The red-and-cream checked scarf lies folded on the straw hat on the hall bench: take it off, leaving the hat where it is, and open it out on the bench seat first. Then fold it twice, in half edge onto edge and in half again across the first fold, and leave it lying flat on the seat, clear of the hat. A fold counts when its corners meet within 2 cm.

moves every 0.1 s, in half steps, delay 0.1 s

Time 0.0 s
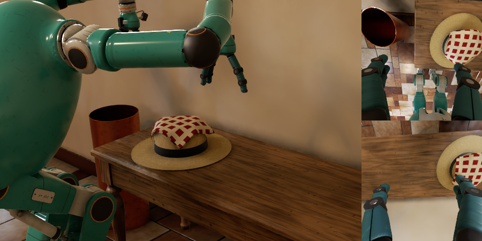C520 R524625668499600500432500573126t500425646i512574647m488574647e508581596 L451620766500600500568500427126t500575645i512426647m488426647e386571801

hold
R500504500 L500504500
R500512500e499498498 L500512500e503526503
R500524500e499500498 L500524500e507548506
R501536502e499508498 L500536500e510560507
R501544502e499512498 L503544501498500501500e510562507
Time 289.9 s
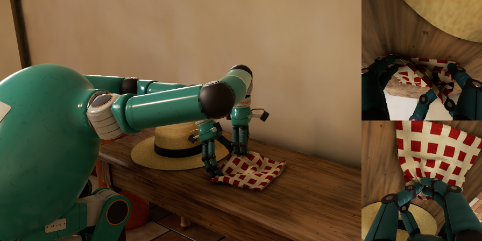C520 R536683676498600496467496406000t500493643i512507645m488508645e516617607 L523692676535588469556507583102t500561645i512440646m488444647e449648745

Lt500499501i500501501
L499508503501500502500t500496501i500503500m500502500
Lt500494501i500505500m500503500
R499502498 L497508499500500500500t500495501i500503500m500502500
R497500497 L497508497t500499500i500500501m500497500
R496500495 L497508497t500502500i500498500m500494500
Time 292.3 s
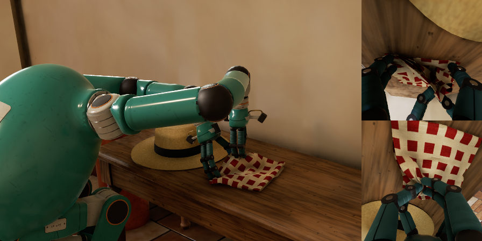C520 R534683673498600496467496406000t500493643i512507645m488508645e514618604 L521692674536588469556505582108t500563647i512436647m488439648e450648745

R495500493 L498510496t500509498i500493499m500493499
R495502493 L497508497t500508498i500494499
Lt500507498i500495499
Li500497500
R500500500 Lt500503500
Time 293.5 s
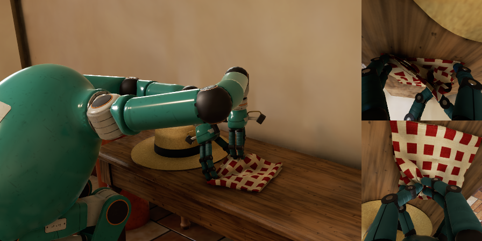C520 R533683672498600496468496406000t500493643i512507645m488508645e513618602 L521692674536588470556506582126t500573645i512429646m488431647e450648745

R495498493535500491500 L501492513t500491502m500506501
R493500494535500491500 L501494517t500503499i500498499m500497499
R494500496535500491500 L501494517t500508497m500493498
R494500496537500490500 L501494517i500495498
R493500494535500491500e441528441 L500494515
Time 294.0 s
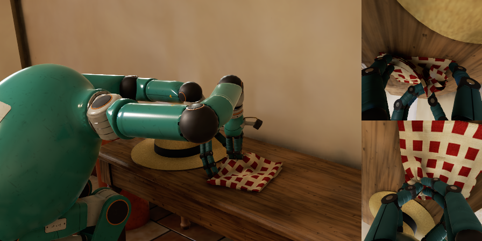C520 R531682671507596526468527409000t500493643i512507645m488508645e503625586 L521690678536588470556506582117t500567647i512432648m488433648e449647748

R493498494535500491500e439530446 L501496517
R493498494535500491500 L501494517
R496500495535500491500 L500494515
R497500497522500495500
hold
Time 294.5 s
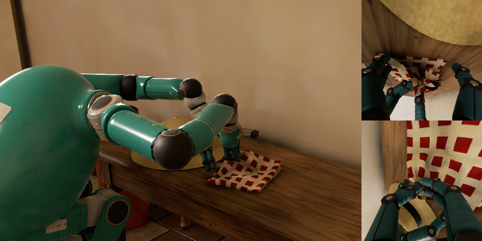C520 R530682671515581556472558423000t500493643i512507644m488508645e487635572 L521688682536588469556506582123t500570645i512430647m488430647e449647752

L500500500
R500500500500500500500
hold
L501500502500502500500t500494500i500503500m500504500
L502500505502508499500t500486500i500511500m500511500
L506502508502514499500i500511500m500511500
L506502508502518499500i500510500m500511500
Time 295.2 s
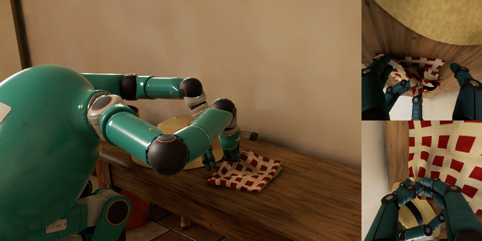C520 R530682671516579559472561425000t500493643i512506644m488508645e485636571 L521688683535588469559505581112t500564646i512434647m488435647e449647752

L506502508502520499500t500496500i500510499m500511499
L504500509502520499500t500496500i500511500m500511500
L504500509502518499500t500495500i500511500m500511500
L507502510502518499500t500494500i500512500m500512500
L506502508502520499500t500493500i500512500m500512500
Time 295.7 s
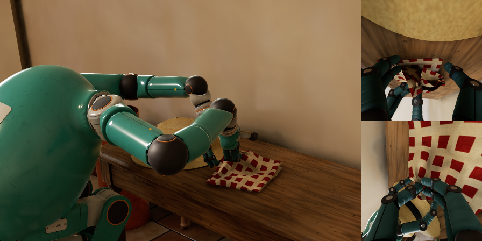C520 R530682671516579559472561425000t500493643i512506644m488508645e485636571 L523688686530589465573503568083t500553645i512453647m488454647e449647752

L506500508502520499500t500492500i500512500m500512500
L506500508502518499500t500491500i500512500m500512500
L507502510502518499500t500491500i500512500m500512500
L505502511502518499500t500491500i500512500m500511500
L505500511502518499500t500488500i500505500m500505500
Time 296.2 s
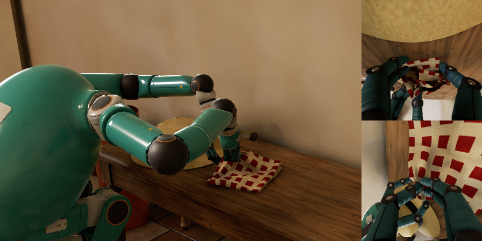C520 R530682671516579559472561425000t500493643i512506644m488508645e485636571 L524689688524589461583502556056t500542646i512468647m488469647e449646751

L506500508502520499500t500488500i500505500m500504500
L506502508502520499500t500488500
L505502507500518500500t500498499i500505499m500505499
L502500505500510500500t500497500i500501500m500501500
L501500502t500497499i500503499m500503499
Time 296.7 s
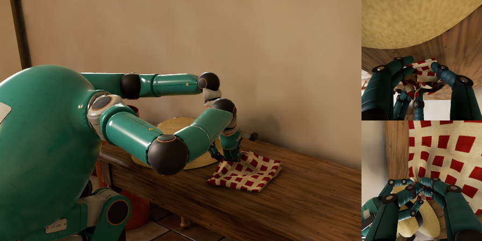C520 R530682671516579559472561425000t500493643i512506644m488508645e485636571 L525689690517589458592501539033t500528645i512478646m488478646e450645748

Lt500491498i500505499m500505499
Lt500499500i500501500m500501500
Lt500500501i500498501m500498501
Lm500496501
L502500499
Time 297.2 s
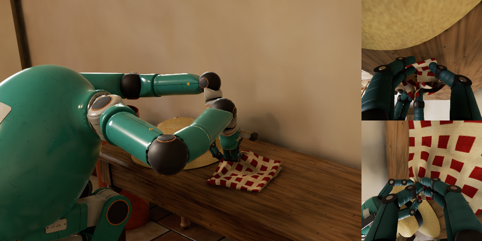C520 R530682671516579559472561425000t500493643i512506644m488508645e485636571 L525689690517589458592500539027t500524645i512479646m488480646e450645748

L505500491i500499500
L507500482
L508500479
L508500479
L508500479499500498500
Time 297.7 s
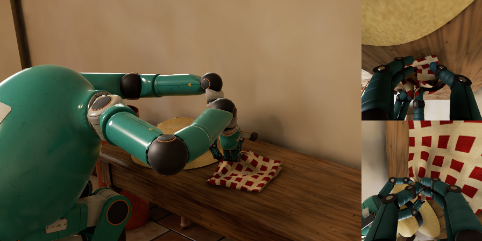C520 R530682671516579559472561425000t500493643i512507644m488508645e485636571 L527689687517589458592500539029t500524646i512477647m488477647e451644744

L509500481
L506500489
L502500495
hold
hold
L501500497t500498499i500502499m500502499
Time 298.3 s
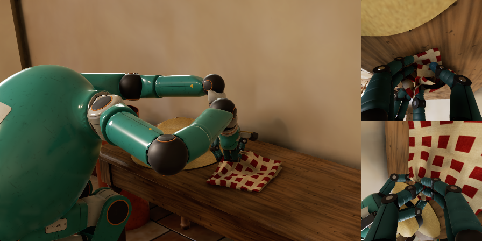C520 R530682671516579559472561425000t500493643i512507644m488508645e485636571 L528689683518589458592500539029t500524646i512477647m488477647e451643739

L502500495t500494499i500505499m500504499
Lt500495500i500505500m500505500
hold
Lt500496501i500504501m500504501
Lt500496500i500505500m500505500
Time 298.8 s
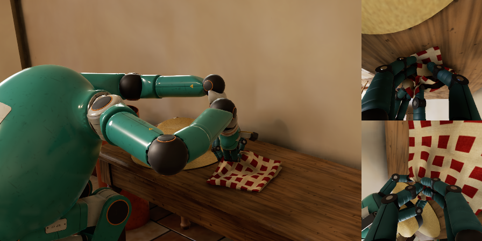C520 R530682671516579559472561425000t500493643i512507644m488508645e485636571 L529689683518589458592500539020t500519645i512482647m488482647e451643738

Lt500495500i500505500m500505500
Lt500495500i500506500m500506500
Lt500495500i500505500m500505500
Lt500495500i500505500m500505500
Lt500495500i500506500m500505500
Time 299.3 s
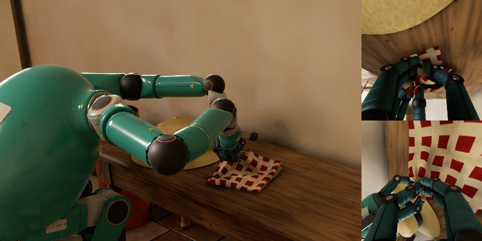C520 R530682671516579559472561425000t500493643i512507644m488508645e485636571 L529689683518589458592500539005t500512645i512489647m488489647e451643738

Lt500495500i500505500m500505500
Lt500495500i500506500m500505500
Lt500495500i500506500m500506500
Lt500495500i500505500m500506500
Lt500497499i500502499m500503499
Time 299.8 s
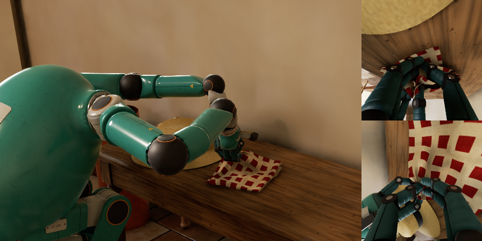C520 R530682671516579559472561425000t500493643i512507644m488508645e485636571 L529689683518589458592500539000t500507646i512496648m488494648e451643738

Lt500492497i500506498m500507497
Lt500489495i500509496m500510495
Lt500488494m500511495
hold
Li500508496
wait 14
R499504503496498502500 L502502505
R500508504495498502500 L506502513
R501510506492500501500 L506502515
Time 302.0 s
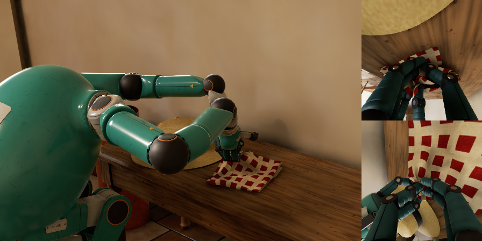C520 R529682671514580558473559424000t500493643i512507644m488508645e486636571 L529689683518589458592500539000t500505646i512499647m488495648e451643738

R498510505492500501500 L506502515
R498510505492500501500 L506502515
R498510505494500501500 L506502515
R498508505495500502500 L504502514
R498508505493500503500 L504502514
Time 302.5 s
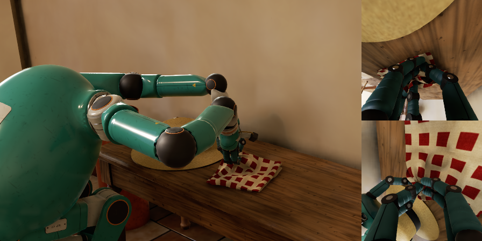C520 R529685673513585552472553420000t500493643i512507644m488508645e491633575 L531690688518589458592500539000t500505646i512499647m488495648e451642739

R499510507492500501500 L506504515
R499510507492500501500 L506504515
R500508504492500501500 L506502513
R500508504492500501500 L506502513
hold
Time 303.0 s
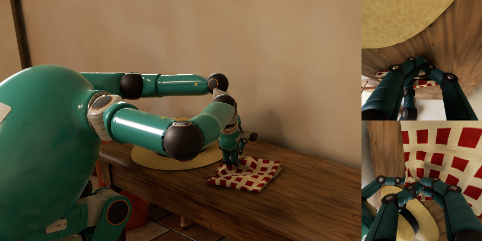C520 R529687674512588546471547417000t500493643i512507644m488508645e494631578 L532691691518589458592500539000t500505646i512499647m488495648e451642739

hold
R500500500 L500500500
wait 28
L503500501t500490496i500507497m500510496
L505500502t500494497i500503498m500506497
L506500504t500506499i500492499m500496498
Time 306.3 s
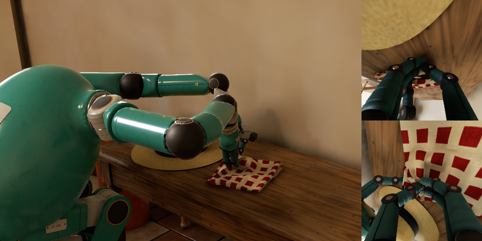C520 R529688674512589545471546416000t500493643i512507644m488508645e496630579 L533691692518589458592500539000t500505646i512499647m488495648e451642738

L506498504t500503500i500496500m500499499
L506498504t500512500i500488500m500491499
L504500505t500506500i500495500m500495500
R501502502496500502500 L502500510t500510500i500489500m500489500
R501504502493500503500 L502500514t500503500i500496500m500497500
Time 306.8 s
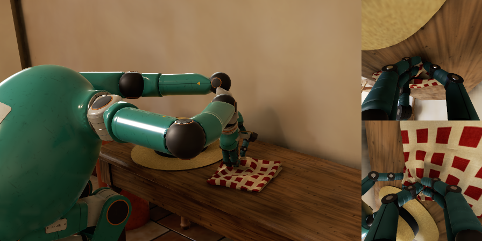C520 R529688674512589545471546416000t500493643i512507644m488508645e496630579 L534691693518589458592500539007t500513646i512489647m488489646e451640736

R501506502491500504500 L501500517t500507500i500491500m500492500
R499506503490500502500 L499500518t500503500i500496500m500496500
R499506503492500501500 L497500519t500507500i500493500m500493500
R501504502492500501500 L497500519t500504500i500496500m500496500
R503504501490500502500 L497500519t500506500i500494500m500494500
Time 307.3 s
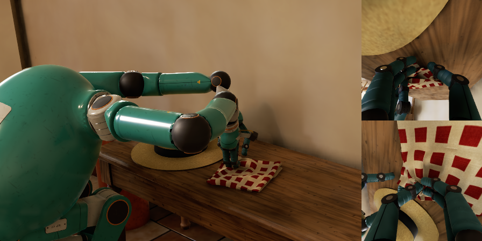C520 R529689675509592538470539413000t500493643i512507644m488508645e499628582 L534691697518589458592500539023t500521646i512481647m488480646e451641739

R502504504490500502500 L499498518t500503500m500496500
L499494518t500506500i500493500m500493500
R500502500 L497490517t500504500i500496500m500496500
L497488517t500508500i500492500m500493500
L496488515
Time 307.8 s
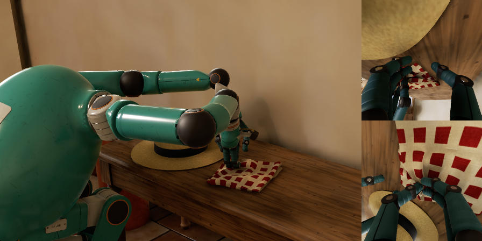C520 R529690675508594532469533411000t500493643i512507644m488508645e502626585 L533689702518589458592500539039t500528646i512473647m488472647e451641744

L497492508
Li500498500m500498500
L500500500
hold
R498500501498500501500
R499502503486500504500
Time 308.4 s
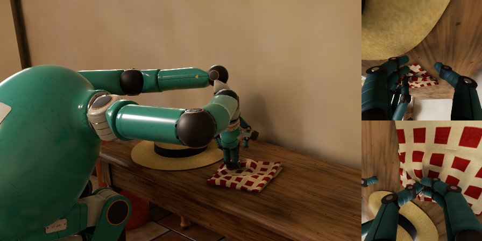C520 R529690675508594532469533411000t500493643i512507644m488508645e502626585 L533688704518589458592500539050t500534646i512467647m488467647e450641747

R502504504475500507500
R502506505469500509500
R501506506469500509500
R500506504468500507500
R500504504470500507500
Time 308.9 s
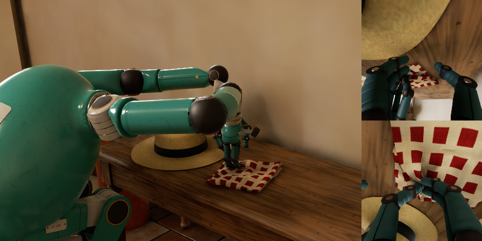C520 R529691675502599512468512406000t500494643i512507644m488508645e511622597 L533688704518589458592500539050t500534646i512467647m488467647e450641747

R502504504482500504500t500506498i500496499m500494498
R502502504t500498501i500502501m500501500
R502502504498500501500t500493502i500506502m500505501
Rt500491502i500508502m500507501
R502502504t500490502i500509502m500507501
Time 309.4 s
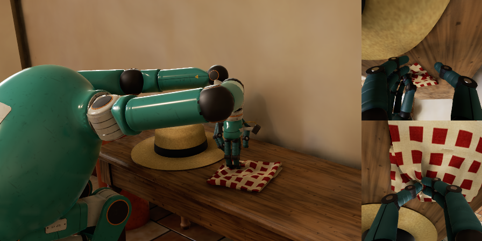C520 R529692676499600497468497405000t500491644i512508645m488509646e515619606 L533688704518589458592500539050t500534646i512467647m488467647e450641747

R502500505t500494501i500507501
R501500506t500495500i500505500m500504500
R501500506m500504500
R502500505t500496500i500503500m500505500
Rt500496500i500503500
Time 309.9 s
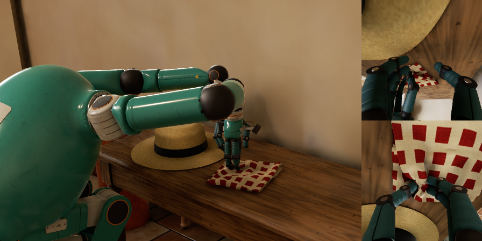C520 R530692677499600497468497405019t500481645i512518647m488517646e516618607 L533688704518589458592500539050t500534646i512467647m488467647e450641747

R502500504t500495500i500504500m500505500
R502500505i500504500
Rt500497500i500504500m500504500
R502500504t500496500i500504500m500504500
Rt500497500
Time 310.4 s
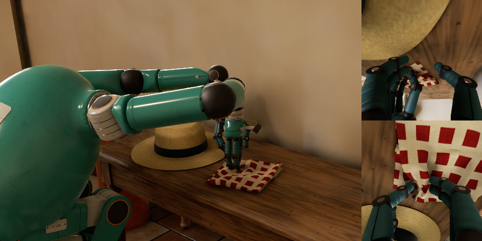C520 R530692678499600497468497405030t500476645i512523647m488523646e516618608 L533688704518589458592500539050t500534646i512467647m488467647e450641747

R499498503
R499488503
R501476502
R500472500
R502472499
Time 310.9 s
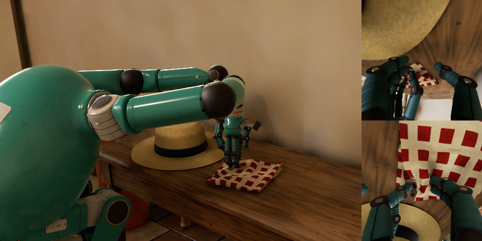C520 R530690679499600497468497405036t500473645i512526647m488526647e516618609 L533688704518589458592500539050t500534646i512467647m488467647e450641747

R505468496
R508466494
R508466494
R508468494
R505480496
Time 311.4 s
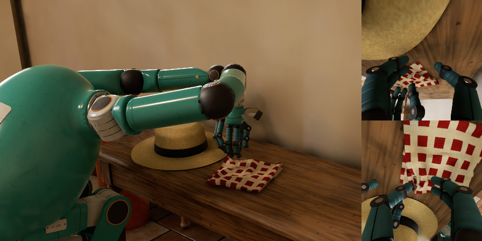C520 R532681678499600498468497405036t500473645i512526647m488526647e516617607 L533688704518589458592500539050t500534646i512467647m488467647e450641747

hold
hold
R494512501500508500500t500496500i500504500m500504500
R489526500500514500500t500493500i500507500m500506500
R487532499500516500500t500494500m500506500
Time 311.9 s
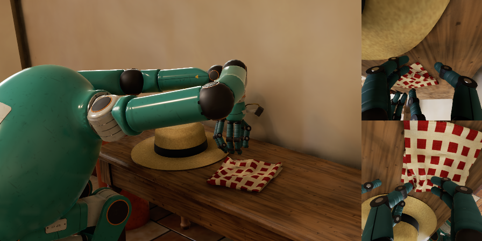C520 R531680677499600497464497407040t500471645i512527647m488528647e515618606 L533688704518589458592500539050t500534646i512467647m488467647e450641747

R485532500502516499500
R486530502502516499500
R487528501500516500500
R491518500
hold
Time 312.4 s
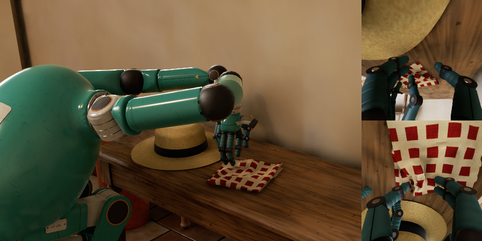C520 R528688678499600498452497412049t500467645i512532647m488532647e515618606 L533688704518589458592500539050t500534646i512467647m488467647e450641747

hold
hold
R500502500
R500508500
R500512500
R500510500
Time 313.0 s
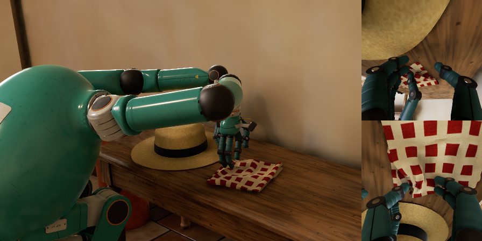C520 R528690677499600498451498413049t500467645i512533647m488532647e515618606 L533688704518589458592500539050t500534646i512467647m488467647e450641747

R500506500
R500506500
hold
R500504500
R500504500
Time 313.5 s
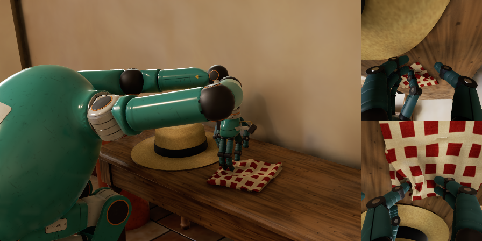C520 R528691677499600498451498413049t500467645i512533647m488532647e516618607 L533688704518589458592500539050t500534646i512467647m488467647e450641747

R500504500
R500504500
R500504500
R500504500
R500504500
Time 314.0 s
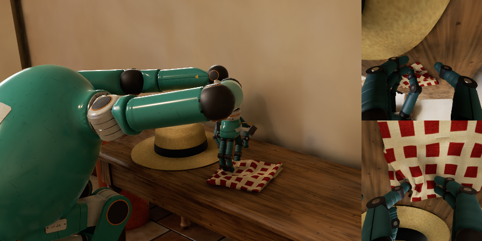C520 R528692678499600498451497413049t500467645i512533647m488533647e516618607 L533688704518589458592500539050t500534646i512467647m488467647e450641747

R502504499
R502506499
R500500500
hold
hold
hold
Rm500499500
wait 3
R500502500t500498500i500502499m500501500
R501502502t500497501i500502500m500502501
R503502503t500497500
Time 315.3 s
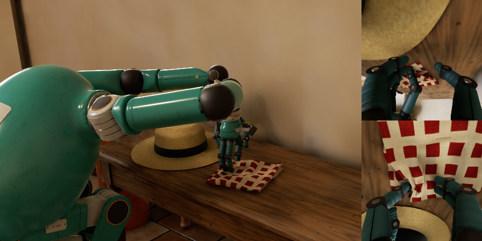C520 R528693678499600498451497413050t500466645i512533647m488533646e516618607 L533688704518589458592500539050t500534646i512467647m488467647e450641747

R504502505t500494500i500503500m500505500
R502502505t500496500i500501500m500503500
R502502504t500493500i500505500m500507500
R502502504i500502500m500505500
R502502505t500492500i500505500m500508500
